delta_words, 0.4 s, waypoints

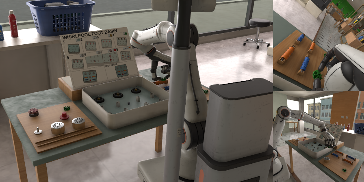R 160 661 1580, 10 99 -3, 89 -8 46, 13, tips 24 43 154, 25 91 156, 9 63 89, -14 60 80, -31 60 72. Base. Camera 754, 1 42 91, 100 -2 0

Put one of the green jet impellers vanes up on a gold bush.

R left 100 down 6 away 13 ccw 27 close 13t501505498i501495498m500499500r500500500l501500500
